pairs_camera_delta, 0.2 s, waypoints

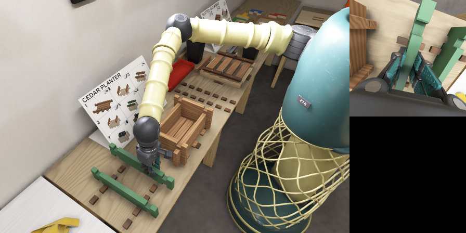R -91 207 873, 0 71 71, -54 59 -60, 19. Camera 854, 0 -71 -71

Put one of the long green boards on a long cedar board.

position x=+10 y=-43 z=-29 rotation rx=+0.0 ry=+3.9 rz=+3.8 grip=-19
